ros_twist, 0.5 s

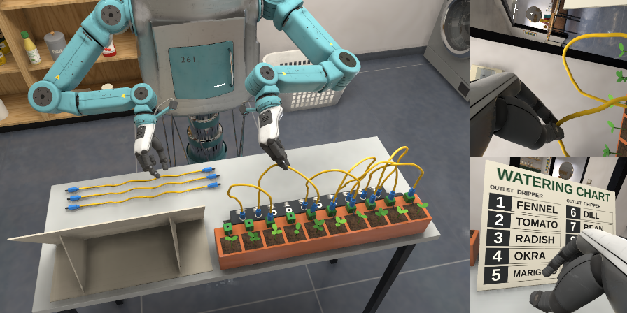R 408 -175 128, 45 32 -83, 79 -57 21, 14, tips 15 26 124, 15 67 125, 6 44 74. L 576 136 262, 51 40 -76, -83 46 -32, 0, tips 16 -38 125, 17 -52 126, 6 -45 63. Base. Camera 1203 -108 987, -68 13 -72, 20 98 -1

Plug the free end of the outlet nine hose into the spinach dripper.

right_twist: {linear: {x: 0.022, y: 0.184, z: 0.007}, angular: {x: 0.56, y: -0.25, z: -0.21}}
right_gripper: {position: 0.014}
right_thumb: {thumb_x: 0.000, thumb_y: 0.000, thumb_z: 0.000}
right_index: {index_x: 0.000, index_y: 0.000, index_z: 0.000}
right_middle: {middle_x: 0.000, middle_y: 0.000, middle_z: 0.000}
left_twist: {linear: {x: 0.000, y: 0.000, z: 0.000}, angular: {x: 0.00, y: 0.00, z: 0.00}}
left_gripper: {position: 0.000}
left_thumb: {thumb_x: 0.000, thumb_y: 0.000, thumb_z: 0.000}
left_index: {index_x: 0.000, index_y: 0.000, index_z: 0.000}
left_middle: {middle_x: 0.000, middle_y: 0.000, middle_z: 0.000}
cmd_vel: {linear: {x: 0.000, y: 0.000}, angular: {z: 0.000}}
